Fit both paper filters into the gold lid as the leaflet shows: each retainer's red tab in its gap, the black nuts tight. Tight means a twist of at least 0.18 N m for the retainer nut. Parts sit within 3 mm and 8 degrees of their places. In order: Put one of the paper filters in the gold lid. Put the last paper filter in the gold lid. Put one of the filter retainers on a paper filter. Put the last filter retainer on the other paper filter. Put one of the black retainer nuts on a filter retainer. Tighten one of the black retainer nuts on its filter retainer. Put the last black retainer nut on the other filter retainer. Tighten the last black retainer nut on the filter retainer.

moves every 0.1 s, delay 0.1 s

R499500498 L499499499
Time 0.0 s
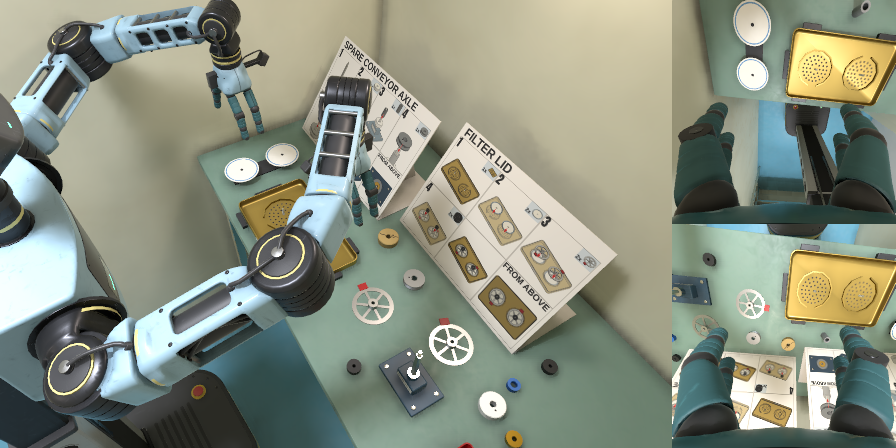C551 R504671406500600500442500581112t519434631i519566631m481566631r481434631e485628332 L445671465500600500558500419112t519566631i519434631m481434631r481566631e370635468

B503498500
B510493500
B520486500
R504501499 L504501498 B530479500
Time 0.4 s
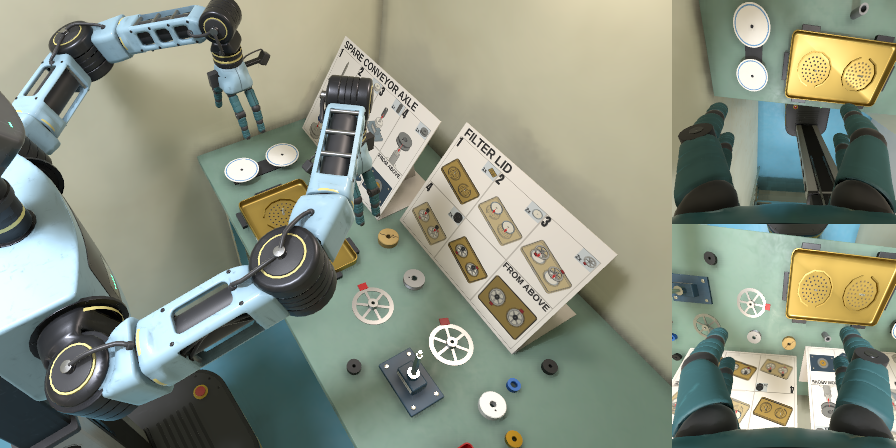C551 R506671406500600500442500581112t519434631i519566631m481566631r481434631e487628332 L446671465500600500558500419112t519566631i519434631m481434631r481566631e372635468

B538473500
B545468500
B549465500
B551464500
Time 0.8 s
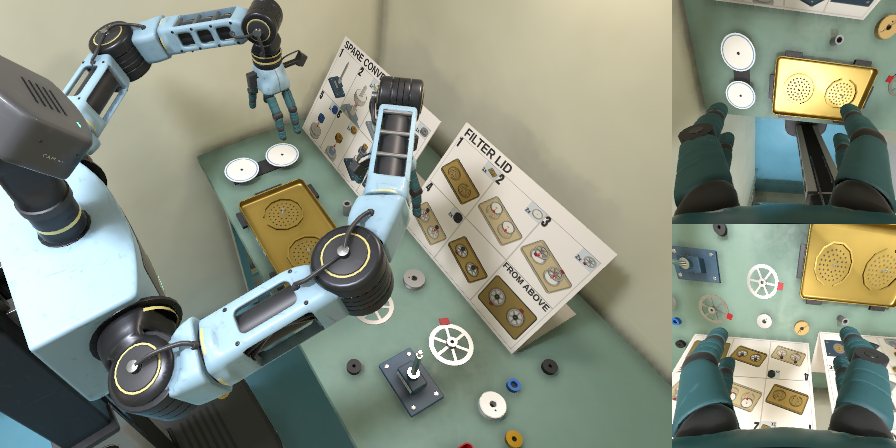C551 R528672406500600500442500582112t519434631i519566631m481566631r481434631e505628333 L468672465500600500558500419112t519566631i519434631m481434631r481566631e391635468

B551464500
B549465500
B545468500
B539473500
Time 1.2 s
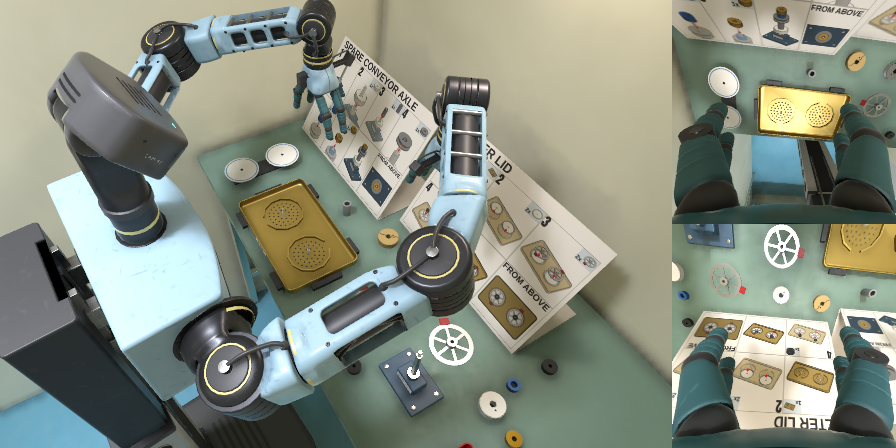C551 R553672406500600500442500581112t519434631i519566631m481566631r481434631e531628332 L493672465500600500558500419112t519566631i519434631m481434631r481566631e415635468

B531479500
B521485500
B510492500
hold
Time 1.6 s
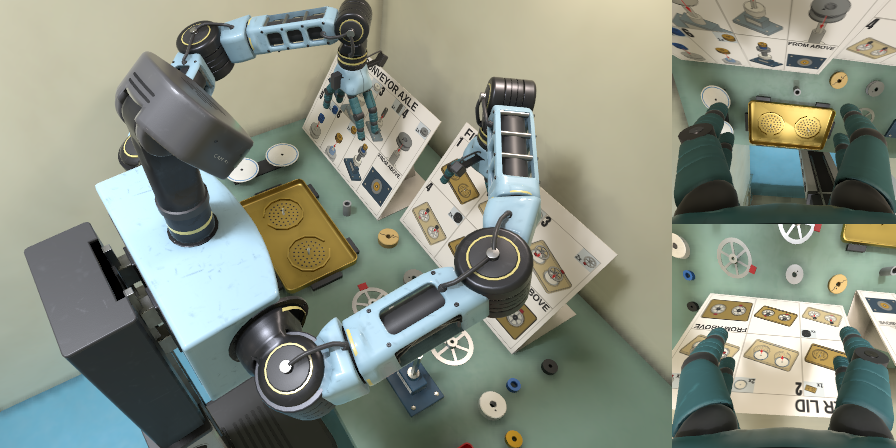C551 R568672406500600500442500581112t519434631i519566631m481566631r481434631e547628332 L508672465499600500558500419112t519566631i519434631m481434631r481566631e431635468

hold
hold
hold
hold
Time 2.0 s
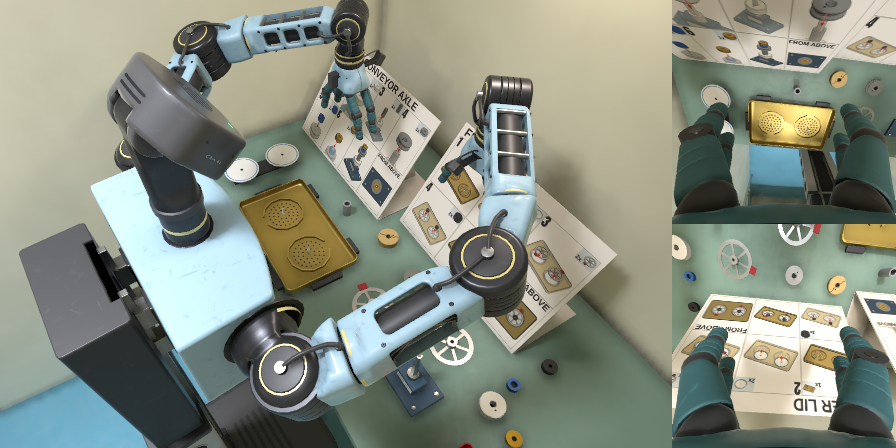C551 R566671406500600500442500581112t519434631i519566631m481566631r481434631e548628332 L506671465500600500558500419112t519566631i519434631m481434631r481566631e432635468

hold
hold
hold
hold
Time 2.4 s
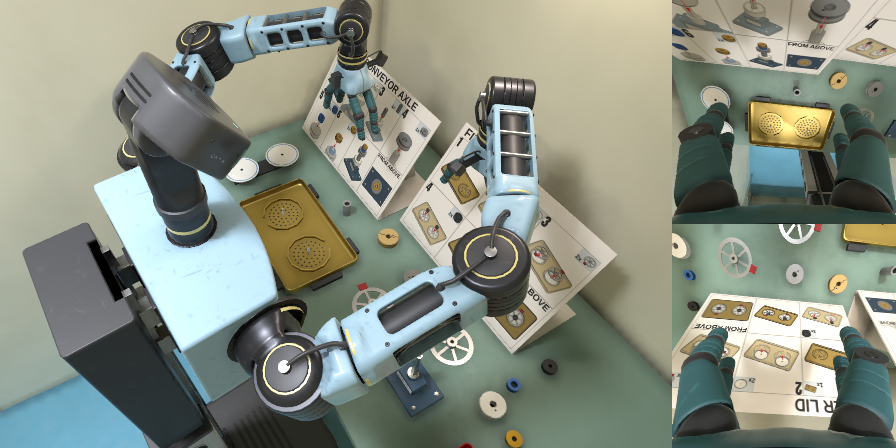C551 R567671406500600500442500581112t519434631i519566631m481566631r481434631e548628332 L507672465500600500558500419112t519566631i519434631m481434631r481566631e433635468

hold
hold
hold
L491504501t500498500i500502500m500502500r500497500
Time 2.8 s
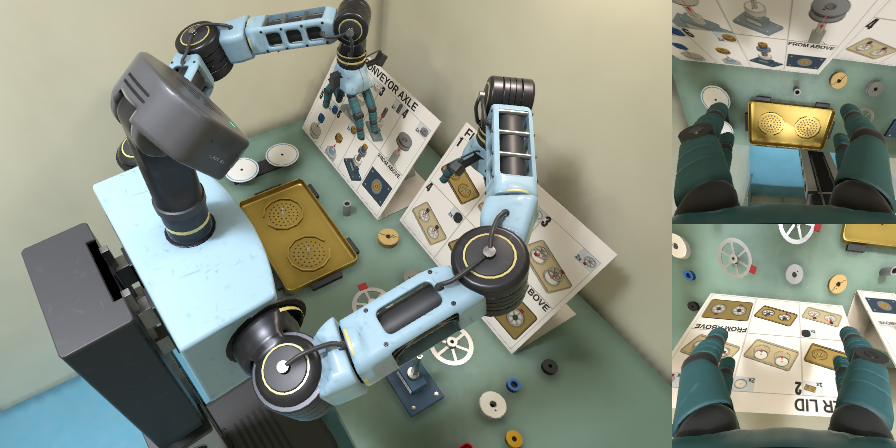C551 R567671406500600500442500581112t519434631i519566631m481566631r481434631e548628333 L507672465500600500558500419112t519566631i519434631m481434631r481566631e433635468

L480509504t500496501i500506502m500506502r500494502
L461520509t500485504i500523505m500523505r500477505
L444529514t500495501i500507502m500507502r500493502
L431536518t500485503i500523503m500523503r500477503
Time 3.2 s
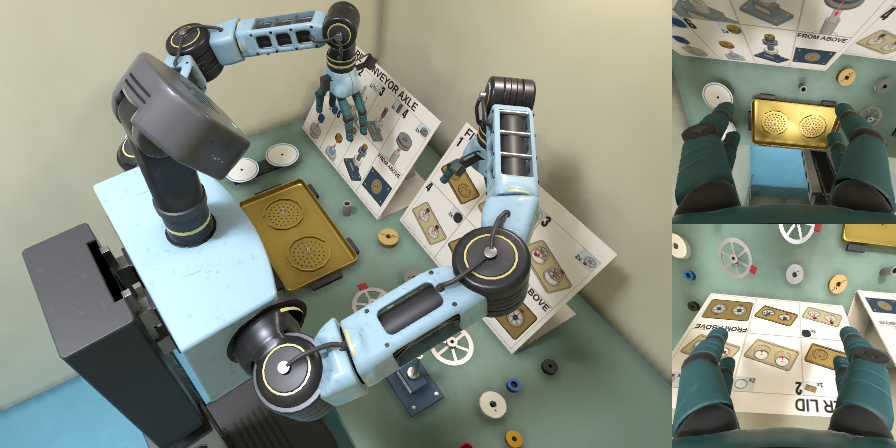C551 R567671406500600500442500581112t519434631i519566631m481566631r481434631e548628332 L500676467500600500558500419097t519558633i519445634m481445634r481555634e427637469

L424539520t500502499i500498499m500498499r500502499
L422540521t500491501i500515501m500515501r500485501
L421541521t500509497i500485496m500485496r500515496
L422544520
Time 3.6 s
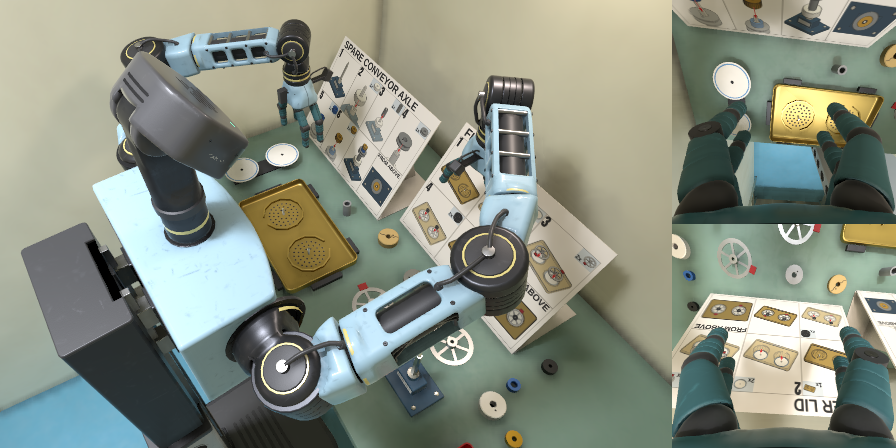C551 R567671406500600500442500581112t519434631i519566631m481566631r481434631e548628333 L475689475501600500558500419081t519552634i519455635m481455635r481545635e402643469

L422548520
L423557520
L426563519e453505465
Re500503502 L437567515e467504472
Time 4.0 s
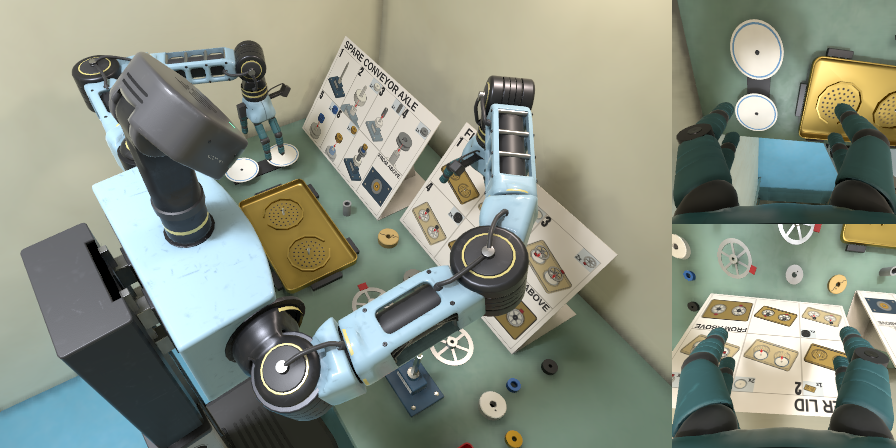C551 R567671406500600500442500581112t519434631i519566631m481566631r481434631e548628333 L450706482501600499558499419105t519560631i519440632m481440632r481560632e379647458

L452564511
L472551506
L486536502
L496519500
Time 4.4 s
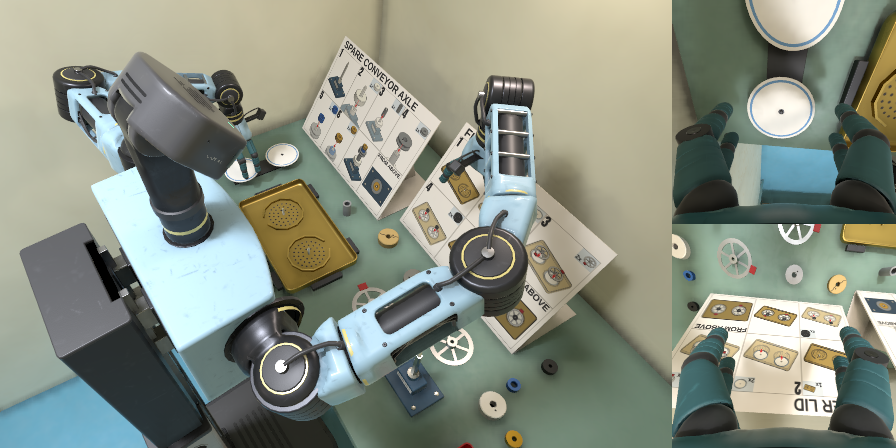C551 R567671406500600500442500581112t519434631i519566631m481566631r481434631e548628333 L435727487500600499558499419105t519561631i519439632m481439632r481561631e371648451

L499508498
hold
hold
L500499499
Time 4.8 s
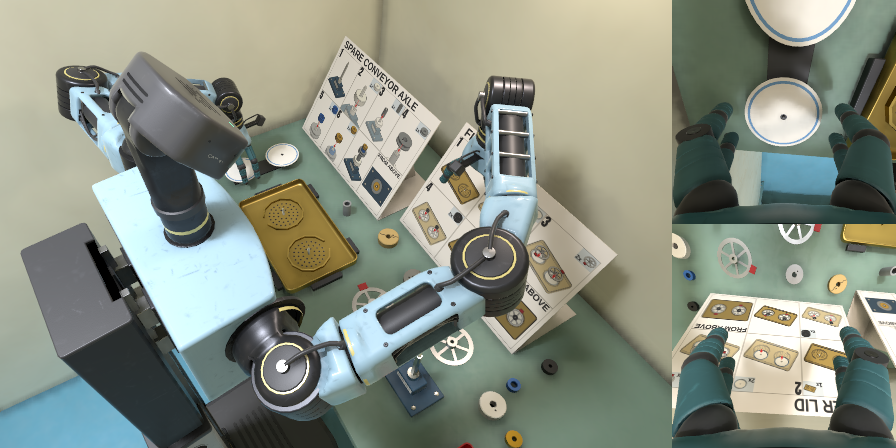C551 R567671406500600500442500581112t519434631i519566631m481566631r481434631e548628333 L434730487500600500558500419105t519561631i519439631m481439632r481561631e371648452

hold
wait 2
L500498498
hold
hold
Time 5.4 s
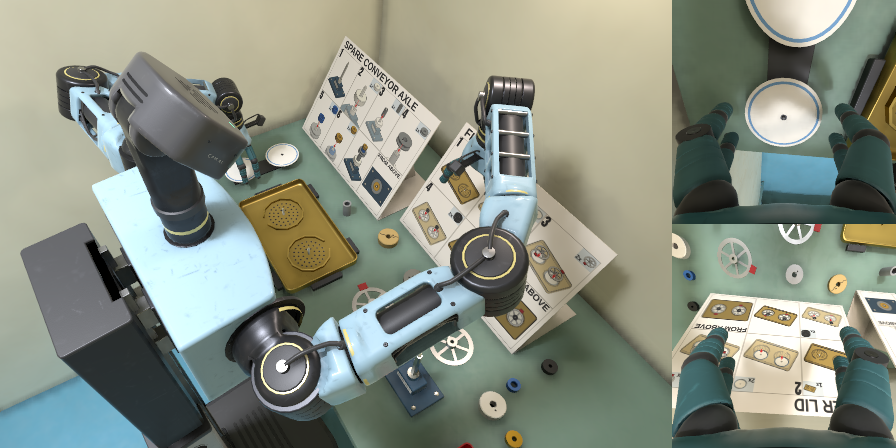C551 R567671406500600500442500581112t519434631i519566631m481566631r481434631e548628333 L434730487500600500558500419105t519561631i519439631m481439632r481561631e371648452

hold
L500509499501501500500t500495500i500505500m500505500r500495500
L500517500t500489500i500511500m500511500r500489500
L500517500t500489500r500489500
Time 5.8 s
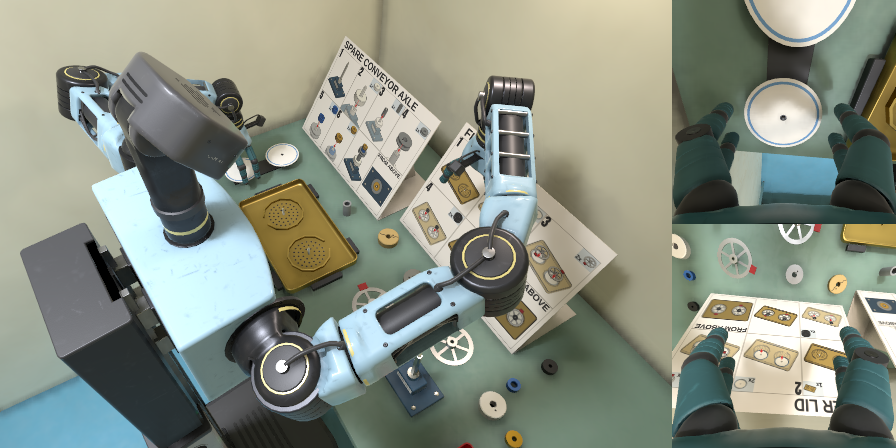C551 R567671406500600500442500581112t519434631i519566631m481566631r481434631e548628333 L434731487500600500558500418101t519558632i519441632m481441632r481559632e371648452

Lt500490499i500510499m500510499r500490499
Lt500499500i500501500m500501500r500499500
Li500501500m500501500r500500501
Lt500501500i500500501r500501500
Lt500497500i500503500m500503500r500497500
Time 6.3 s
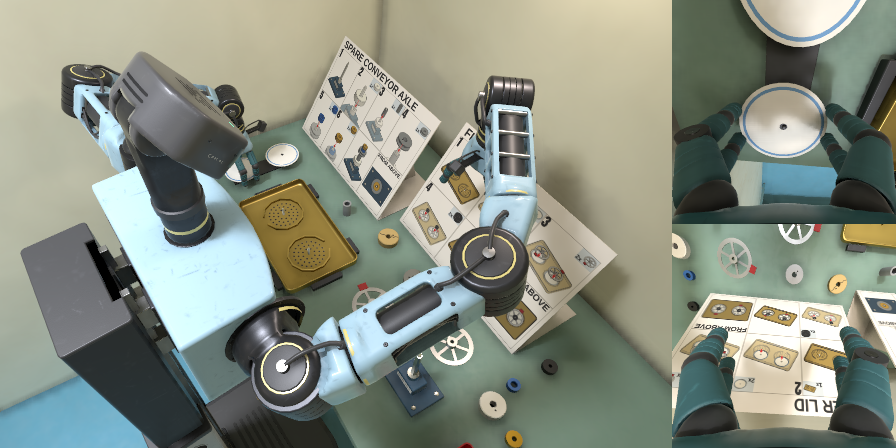C551 R567671406500600500442500581112t519434631i519566631m481566631r481434631e548628333 L434735487500600500557501418085t519550631i519449631m481449631r481550631e373648453

Lm500503500
L500498499
L500490498
L501481497
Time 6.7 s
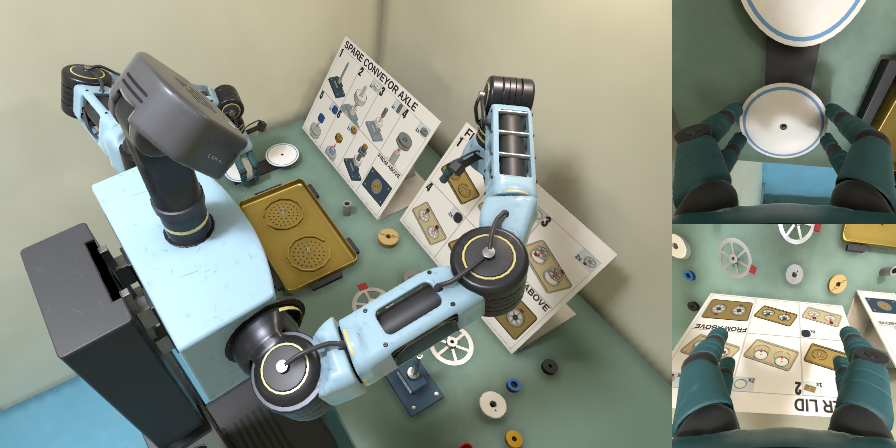C551 R567671406500600500442500581112t519434631i519566631m481566631r481434631e548628333 L434735487500600501557501418083t519549631i519450631m481449631r481549631e373648453

L507473491
L514472483
L526479469
L536488457
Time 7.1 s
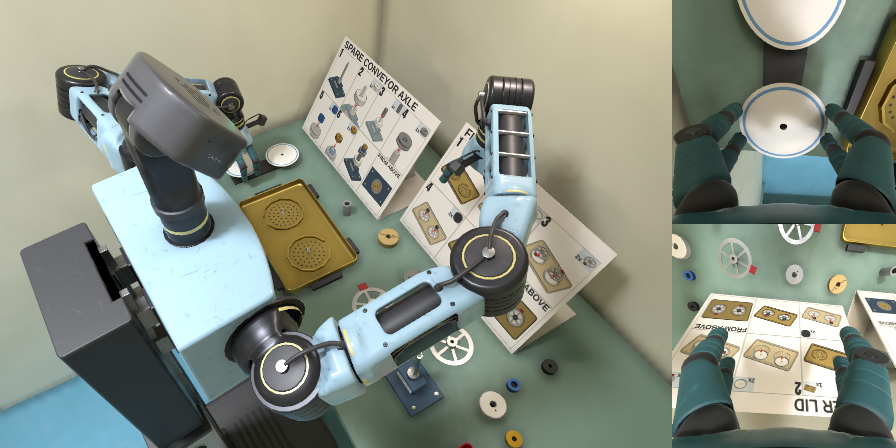C551 R567671406500600500442500581112t519434631i519566631m481566631r481434631e548628333 L436728485500600501557501418083t519549631i519450631m481449631r481549631e371648452

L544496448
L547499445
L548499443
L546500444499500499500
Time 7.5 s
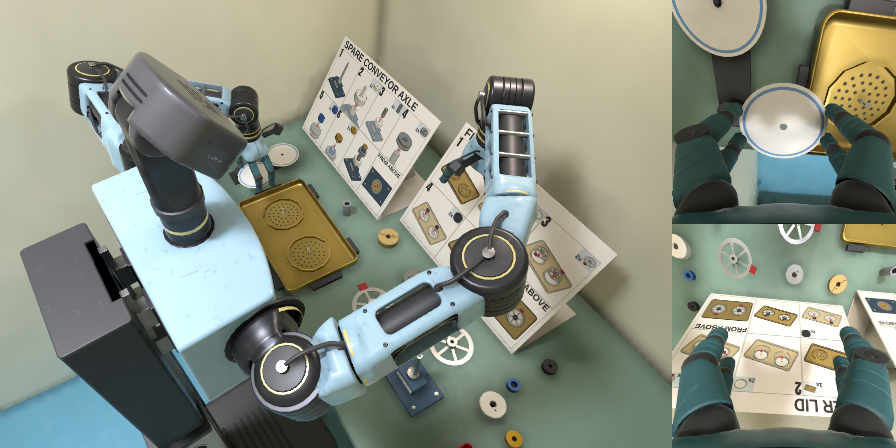C551 R567671406500600500442500581112t519434631i519566631m481566631r481434631e548628333 L449725470499600501557501418083t519549631i519450631m481449631r481549631e377648456

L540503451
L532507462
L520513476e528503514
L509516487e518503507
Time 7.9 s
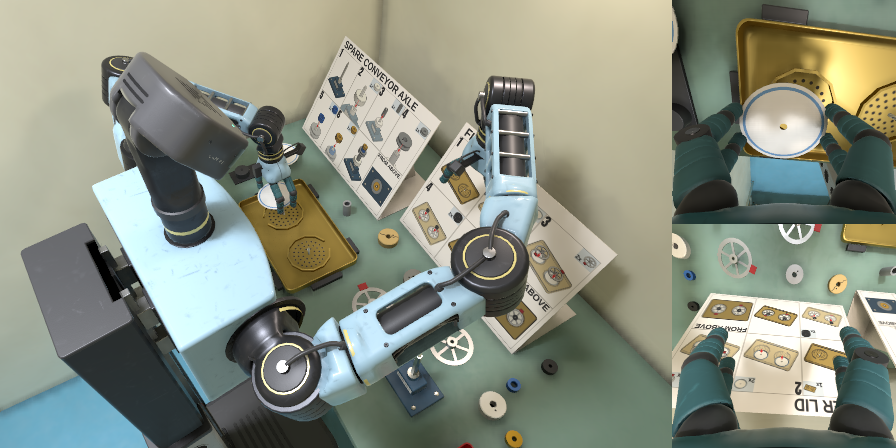C551 R567671406500600500442500581112t519434631i519566631m481566631r481434631e548628333 L463726453500600501558501418083t519549631i519450631m481449631r481549631e390651464

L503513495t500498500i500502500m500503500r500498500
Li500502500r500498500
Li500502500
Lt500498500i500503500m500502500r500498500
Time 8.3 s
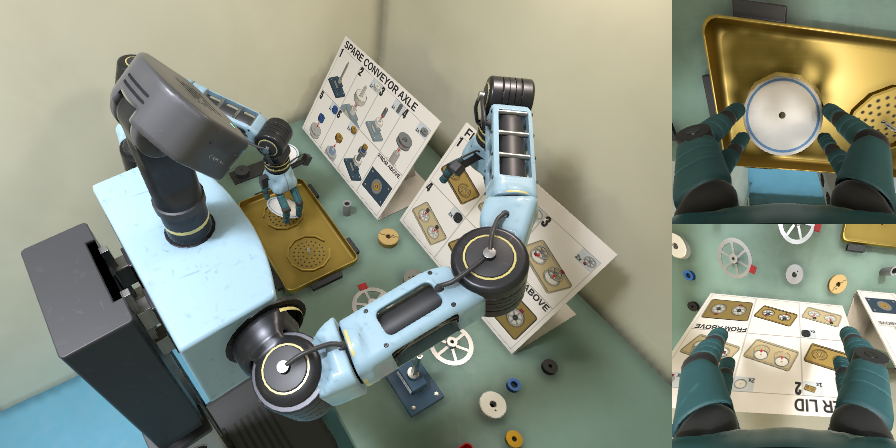C551 R567671406500600500442500581112t519434631i519566631m481566631r481434631e548628333 L466730450500600500558500418078t519547631i519452631m481452631r481547631e394651466

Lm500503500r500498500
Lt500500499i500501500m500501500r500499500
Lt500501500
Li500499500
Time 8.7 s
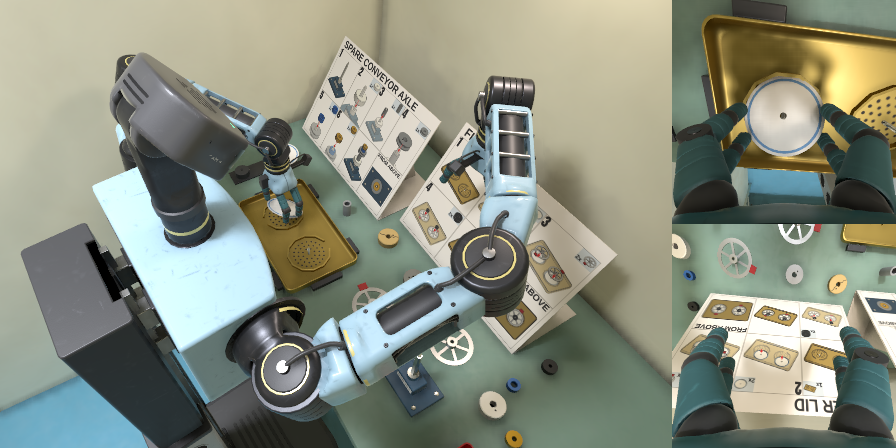C551 R567671406500600500442500581112t519434631i519566631m481566631r481434631e548628333 L466731451500600500558500418075t519546631i519455631m481454631r481546631e394652466

Lt500512501i500488500m500489500r500512500
Lt500515500i500484500m500485500r500516500
hold
hold
L500500499499499501500
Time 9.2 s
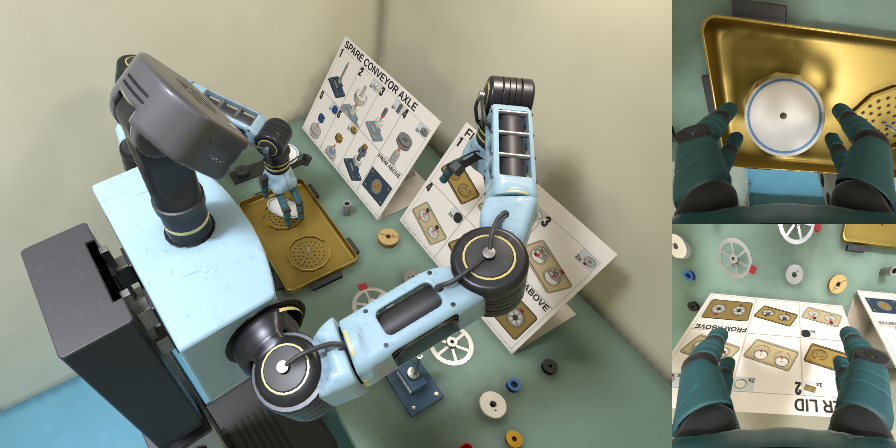C551 R567671406500600500442500581112t519434631i519566631m481566631r481434631e548628333 L466731451500600500558500418101t519559631i519442632m481442631r481558632e394651466

L500500499497498503500
L501501500494496506500
L501502501490493509500
L502503501487490513500
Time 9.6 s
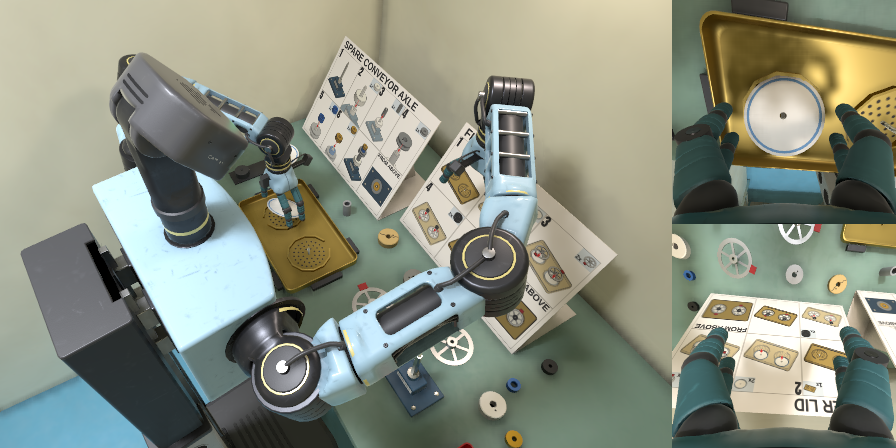C551 R567671406500600500442500581112t519434631i519566631m481566631r481434631e548628333 L466731451497600497559499419106t519561631i519439631m481440631r481561631e396652467

L502504501485489515500
L503505501484488517500
L503505501485489517500
L502504501487490515500
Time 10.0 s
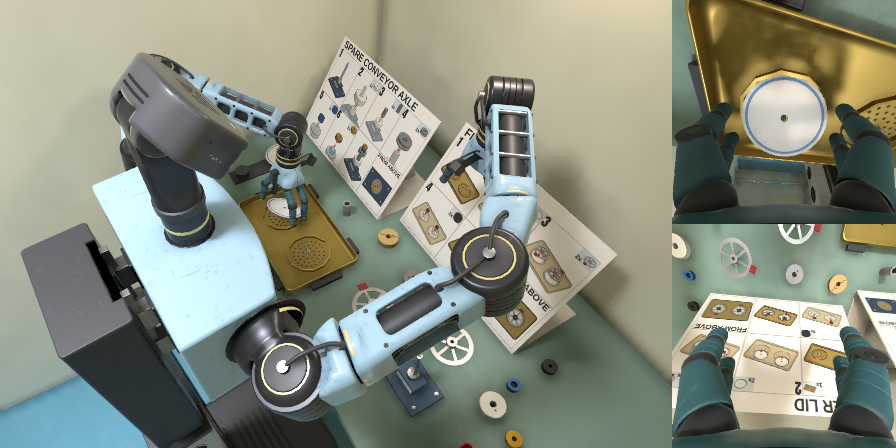C551 R567671406500600500442500581112t519434631i519566631m481566631r481434631e548628333 L466732451483596480569497427106t519561631i519439631m481440631r481561631e404653469

L501502500491493512500
L501501499494495508500
hold
hold
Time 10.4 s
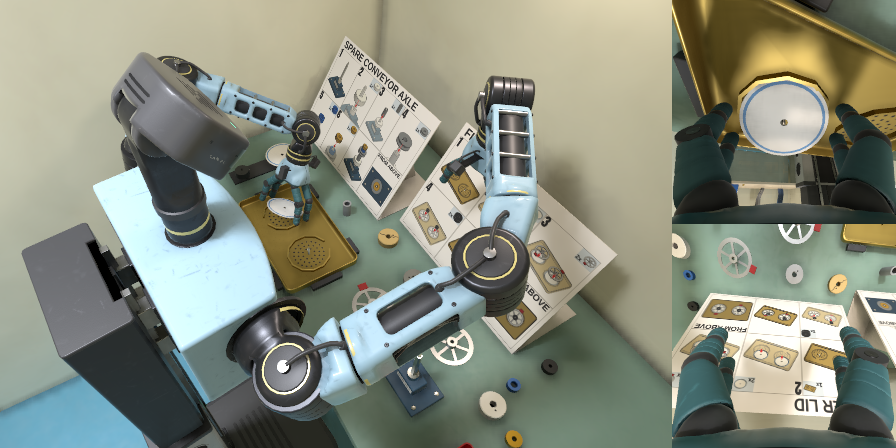C551 R567671406500600500442500581112t519434631i519566631m481566631r481434631e548628333 L467733451471589466576500434106t519561631i519439631m481440631r481561631e411655470

hold
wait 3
L498500499
hold
hold
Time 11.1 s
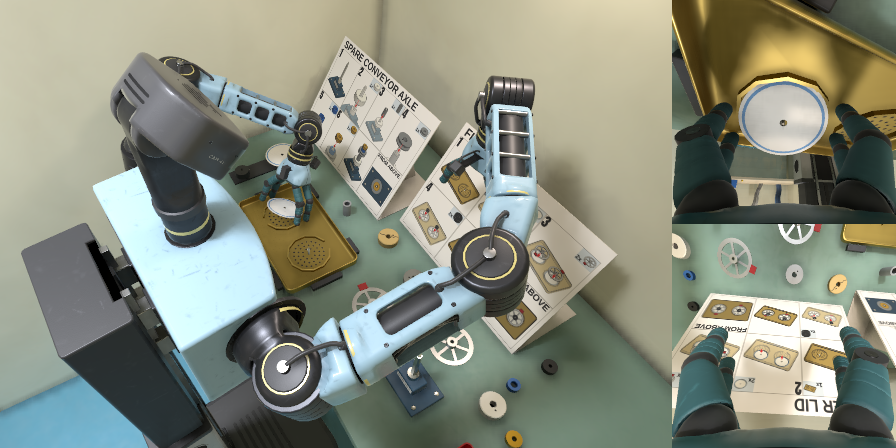C551 R567671406500600500442500581112t519434631i519566631m481566631r481434631e548628333 L466734451470589465576500435106t519561631i519439631m481440631r481561631e412655470

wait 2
L500499499t500488500i500511500m500512500r500489500
L501499499501500500500
Lt500488500i500511500m500511500r500489500
L500499499501501500500t500495500i500503500m500504500r500492500
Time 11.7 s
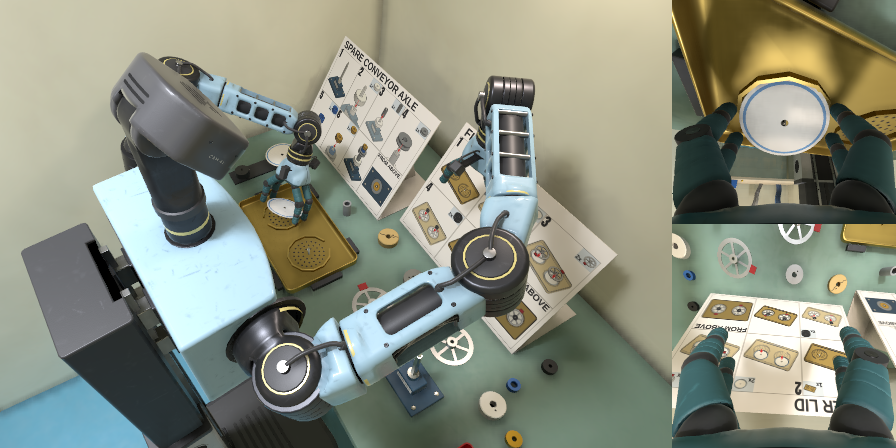C551 R567671406500600500442500581112t519434631i519566631m481566631r481434631e548628333 L466734451470589465576500435090t519552631i519446632m481447631r481554632e412655470

Lt500500501i500499500m500499500r500497500
L499499499500500500500t500501500m500499500r500497500
Lt500497500i500503500m500503500r500499500
L500500499500500500500t500497500
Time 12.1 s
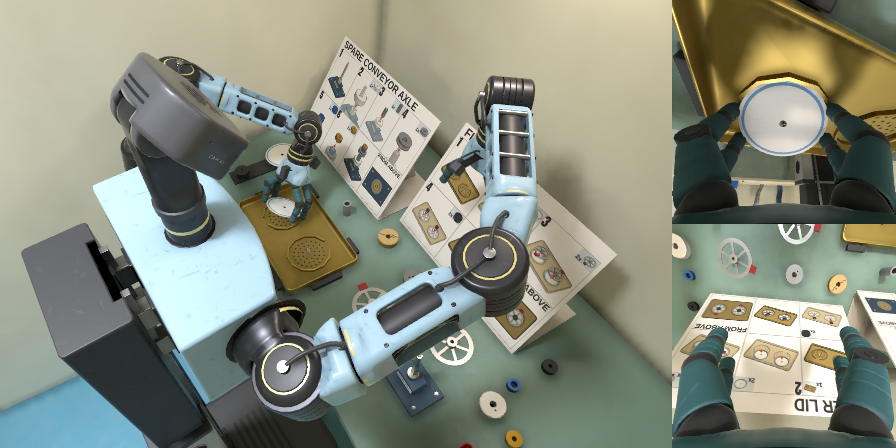C551 R567671406500600500442500581112t519434631i519566631m481566631r481434631e548628333 L466734451470589466576501435087t519550631i519448631m481449631r481548632e412655470

hold
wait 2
L500499498
L499498498501500499500
L498496497502500498500
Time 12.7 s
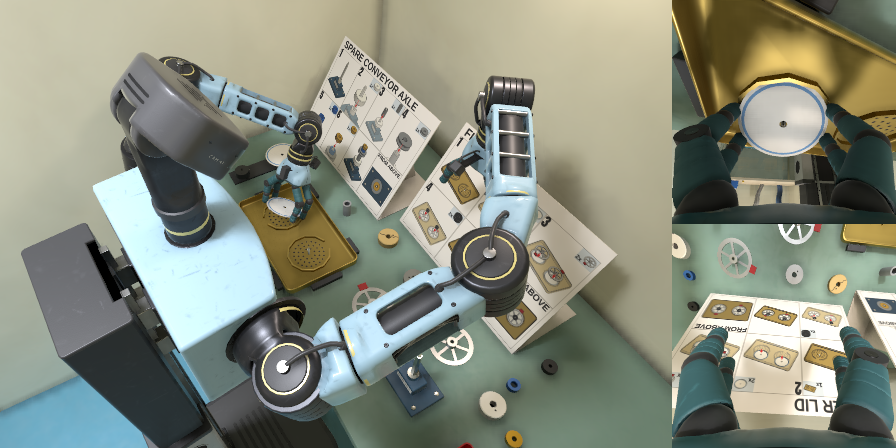C551 R567671406500600500442500581112t519434631i519566631m481566631r481434631e548628333 L466734451470589466576501435085t519550631i519449631m481450631r481548632e412655470

L497494497506500495500
L496493496509500492500
L496493495514500489500
L496494495516500486500
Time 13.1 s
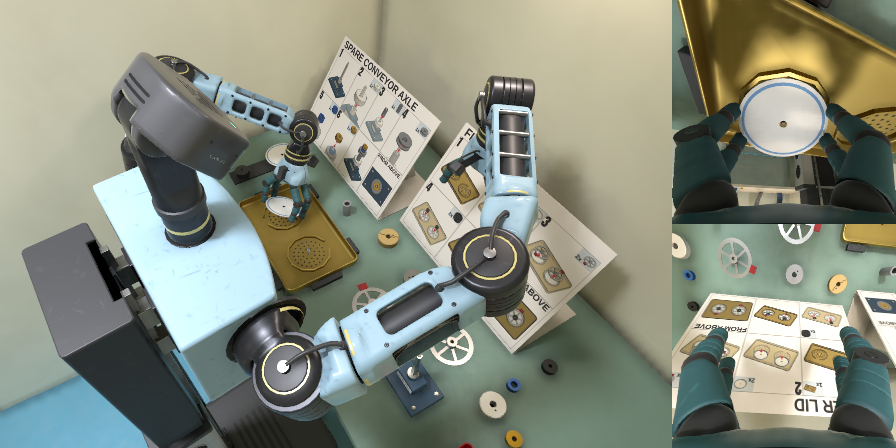C551 R567671406500600500442500581112t519434631i519566631m481566631r481434631e548628333 L466732451474592470576500435085t519550631i519449631m481450631r481548632e408654470

L496495495518500485500
L496496495518500485500
L497497495515500486500
L498498496512500489500
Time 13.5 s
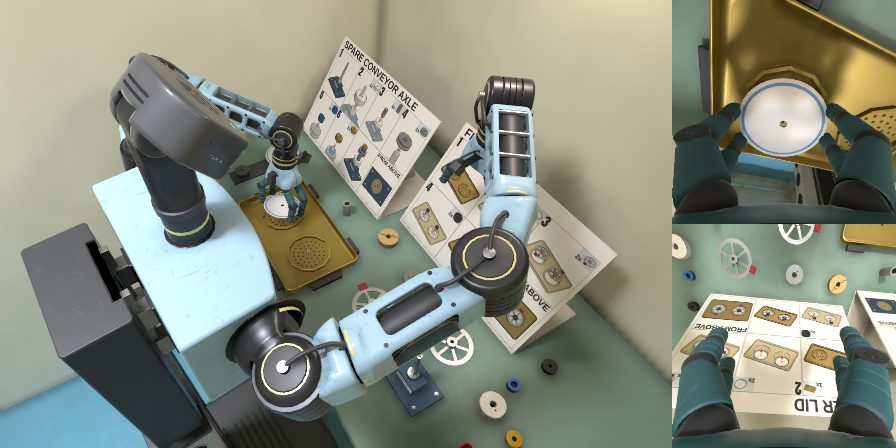C551 R567671406500600500442500581112t519434631i519566631m481566631r481434631e548628333 L465731450490599489576501435085t519550631i519449631m481450631r481548632e399652468

L499498497507500493500
hold
hold
hold
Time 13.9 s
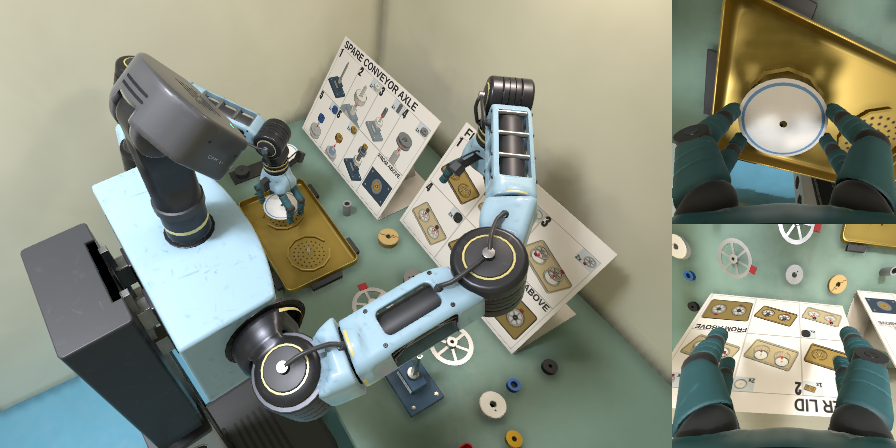C551 R567671406500600500442500581112t519434631i519566631m481566631r481434631e548629333 L465731450500600500576500435085t519550631i519449631m481450631r481548632e394652466

L500504499
L500508499
L500510499500500499500
L500509499
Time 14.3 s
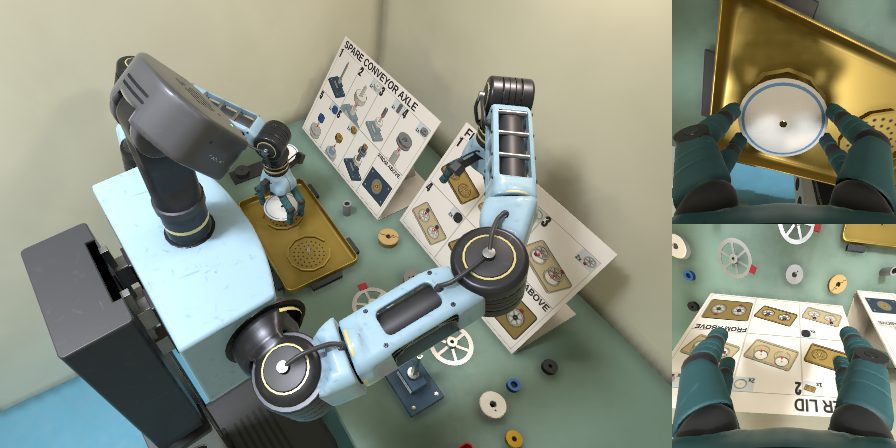C551 R567671406500600500442500581112t519434631i519566631m481566631r481434631e548629333 L465732450500600500576500435085t519550631i519449631m481450631r481548632e394652466

L500508499
L499507498
L500505498
hold
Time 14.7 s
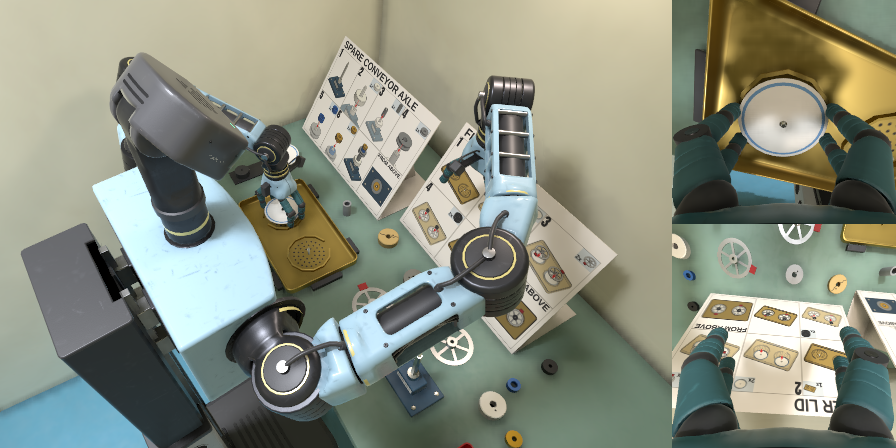C551 R567671406500600500442500581112t519434631i519566631m481566631r481434631e548628333 L465735450501600500576499435085t519550631i519449631m481450631r481548632e395653466

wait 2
Lt500498500i500501500m500502500
Lt500499500m500501500
Lt500501500i500499500m500499500r500501500
L499498499t500504500i500497500m500497500r500504500
L499492499t500506500i500494500m500494500r500506500
L499482501t500511500i500489500m500488500r500511500
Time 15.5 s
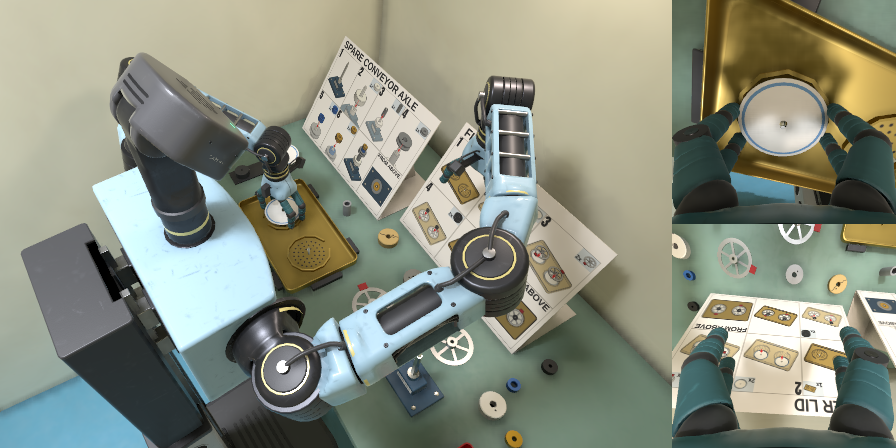C551 R567671406500600500442500581112t519434631i519566631m481566631r481434631e548629333 L465735450501600500576499435089t519552631i519447631m481449631r481550632e395653466

L499464508t500508500i500492500m500491500r500510500
L499450519i500496500
L497448539501500501500
L495455558
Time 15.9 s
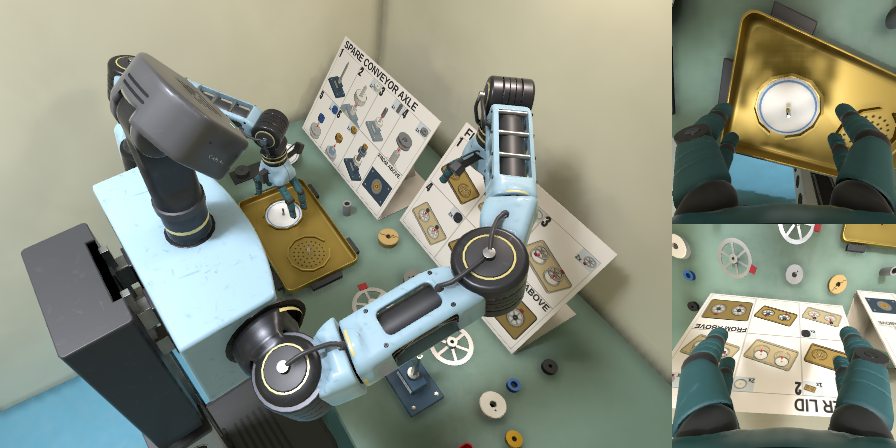C551 R567671406500600500442500581112t519434631i519566631m481566631r481434631e548628333 L465724454501600500576499435106t519561631i519439631m481439631r481560632e391651465

L494470573
L493485581
L493498583
L493508581
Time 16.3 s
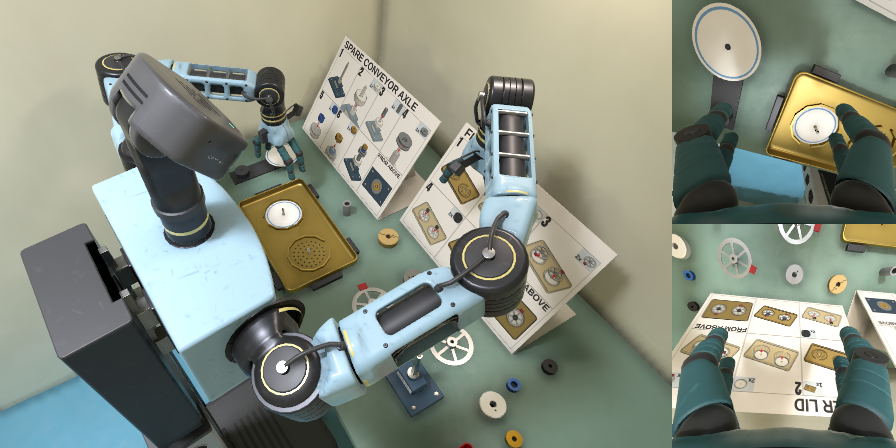C551 R567671406500600500442500581112t519434631i519566631m481566631r481434631e548629333 L463714477500600500576499435106t519561631i519439631m481439631r481561632e388649463

L494524568e521502510
L494538553e523503511
L496541532
L497534516
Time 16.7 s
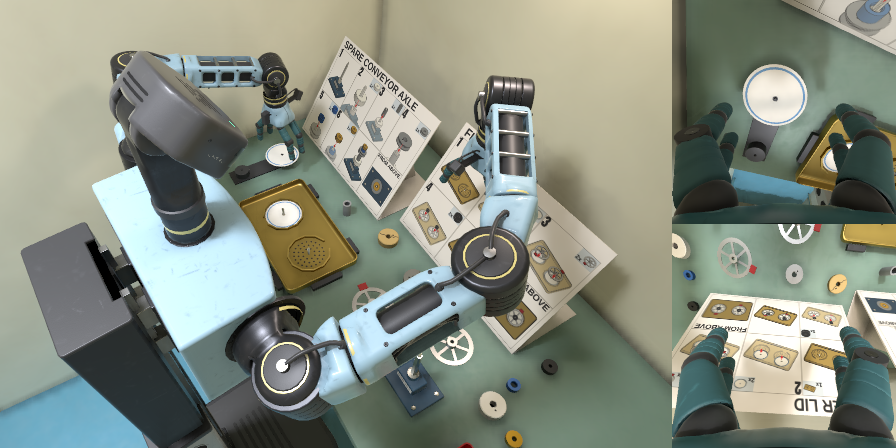C551 R567671406500600500442500581112t519434631i519566631m481566631r481434631e548628333 L462723500500600499576499435106t519561631i519439631m481439631r481561632e394649466

L498520505
hold
hold
hold
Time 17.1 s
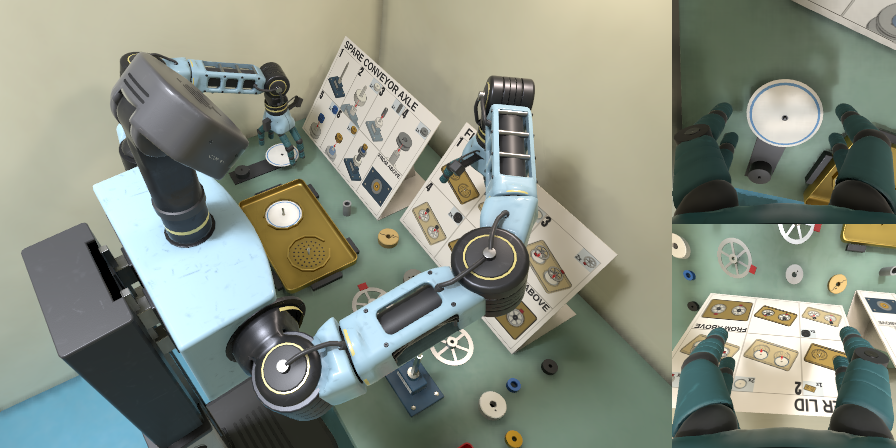C551 R567671406500600500442500581112t519434631i519566631m481566631r481434631e548628333 L461730502500600500576500435106t519561631i519439631m481439631r481561632e397650467

L500500498
hold
R499503496500496500500t500512500i500488500m500488500r500512500 L500505498t500488500i500512500m500512500r500489499
R498509491500489500500 L500513498
R496520481500476500500t500511500i500489500m500489500r500511500 L501517498500501501500t500489500i500511500m500512500r500490500
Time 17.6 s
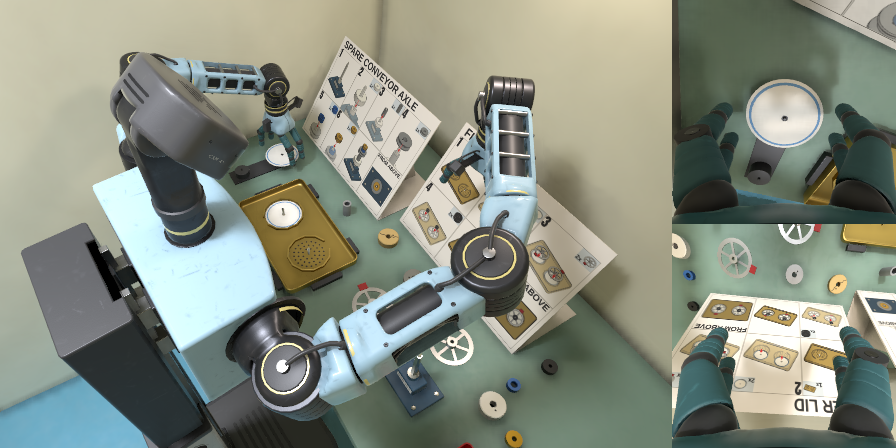C551 R567672406500600500441500581111t519436632i519564631m481564631r481436631e548629332 L461730502500600500576500435102t519559631i519441631m481440631r481559632e397651467

R494534470500461500500t500510499i500490499m500490499r500510499 Lt500499500i500501500m500502500r500499500
R493545461500450500500t500511500i500490500m500490500r500510500 L501505498500501500500t500498500i500502500m500502500r500498500
R492552455500444501500t500511500i500489500m500489500r500511500 Lt500498500i500502500m500502500r500497500
R490555453500442501500t500512500i500489500m500489500r500511500 Li500503500
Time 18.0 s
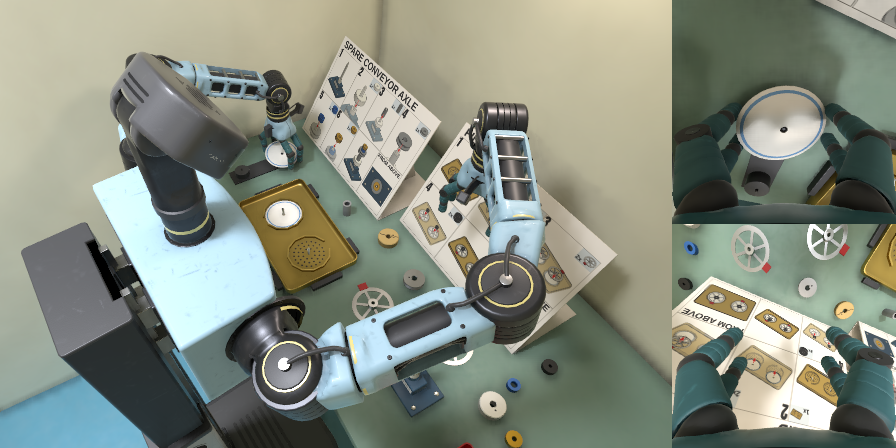C551 R565681399501600500416501554081t519452631i519550631m481550631r481450631e552633323 L462735502499600500575500434085t519550631i519449631m481450631r481551631e399652468

R489556453500441501500t500511500i500489500m500489500r500511500 Lt500499500i500501500m500501500r500499500
R490557453500441501500t500506500i500489500m500489500r500511500 Li500501500m500502500r500499500
R490557453499441501500t500505500i500496500m500496500r500504500
R491557452499441500500t500503500i500495500m500495500r500505500e499521460
